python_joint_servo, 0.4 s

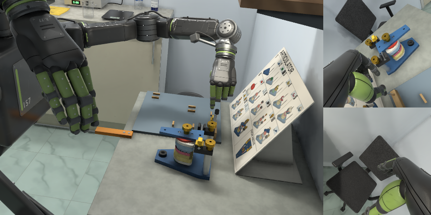R joints 149 61 -96 113 -84 114 -105, 357 -309 379, 0 0 -100, 86 -51 0, 96, tips 15 -12 123, 21 106 124, 4 106 125, -13 107 122, -28 104 102. L joints 94 39 -84 59 123 -84 -66, 566 219 148, -1 -1 -100, -5 100 -1, 11, tips 15 -29 124, 15 -66 125, 6 -43 73, -10 -40 66, -21 -39 59. Torso joints 380. Base. Camera 583 -726 645, -16 85 -49, 97 22 7
right.servo_j([2.593, 1.063, -1.670, 1.972, -1.460, 1.993, -1.838])
right.gripper.move(0.096)
right.move_thumb(0.015, -0.012, 0.123)
right.move_index(0.021, 0.106, 0.124)
right.move_middle(0.004, 0.106, 0.125)
right.move_ring(-0.013, 0.107, 0.122)
right.move_little(-0.028, 0.104, 0.102)
left.servo_j([1.644, 0.689, -1.470, 1.034, 2.147, -1.467, -1.153])
left.gripper.move(0.011)
left.move_thumb(0.015, -0.029, 0.124)
left.move_index(0.015, -0.066, 0.125)
left.move_middle(0.006, -0.043, 0.073)
left.move_ring(-0.010, -0.040, 0.066)
left.move_little(-0.021, -0.039, 0.059)
torso.move(0.380)
base.move(0.000, 0.000, 0.000)

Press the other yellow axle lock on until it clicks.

right.servo_j([2.592, 1.063, -1.671, 1.973, -1.461, 1.993, -1.838])
left.servo_j([1.590, 0.736, -1.448, 0.821, 2.125, -1.570, -1.380])
left.gripper.move(0.016)
left.move_thumb(0.015, -0.025, 0.125)
left.move_index(0.015, -0.069, 0.126)
left.move_middle(0.006, -0.043, 0.074)
